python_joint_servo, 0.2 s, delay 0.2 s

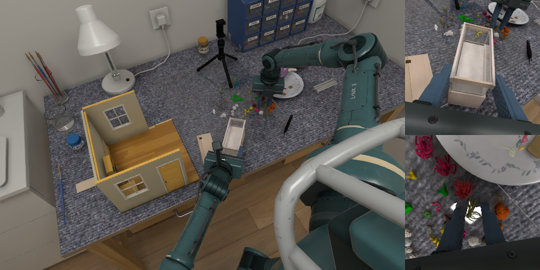R joints 5 101 -46 75 118 -54 47, 282 -667 15, 4 2 -100, -97 -23 -4, 24. L joints 66 -19 -98 71 48 -20 22, 330 -376 84, 8 -90 -44, -100 -8 0, 56. Torso joints 305. Camera 198 72 810, 27 -52 -81, -93 -36 -7
right.servo_j([0.095, 1.769, -0.799, 1.309, 2.053, -0.950, 0.825])
right.gripper.move(0.024)
left.servo_j([1.157, -0.337, -1.709, 1.235, 0.844, -0.356, 0.388])
left.gripper.move(0.056)
torso.move(0.305)

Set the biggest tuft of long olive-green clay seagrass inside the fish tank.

right.servo_j([0.095, 1.761, -0.798, 1.299, 2.057, -0.956, 0.818])
right.gripper.move(0.017)
left.servo_j([1.158, -0.338, -1.709, 1.233, 0.846, -0.355, 0.388])
left.gripper.move(0.052)
